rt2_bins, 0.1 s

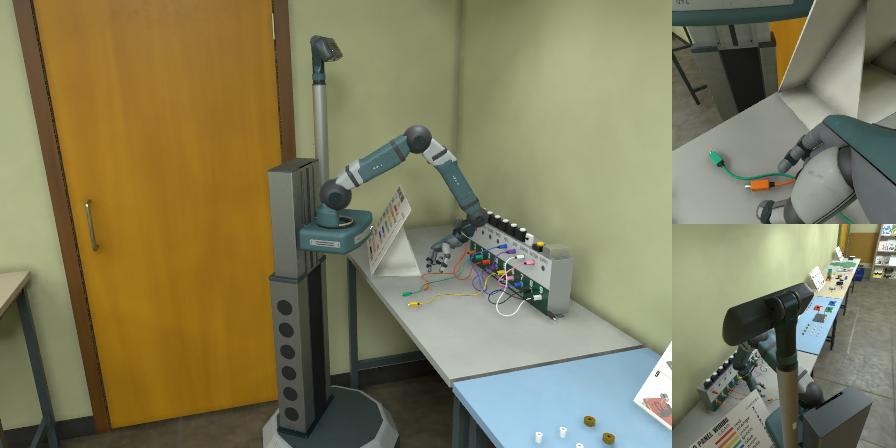R 402 90 73, -11 -62 -77, -86 45 -24, 22, tips 15 21 124, 15 73 125, 6 44 74. Base. Camera 742 -1708 812, -36 89 -30, 93 36 -3

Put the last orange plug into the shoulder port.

0 126 124 121 137 136 138 196 128 128 128 128 128 128 128 128 128 128 128 128
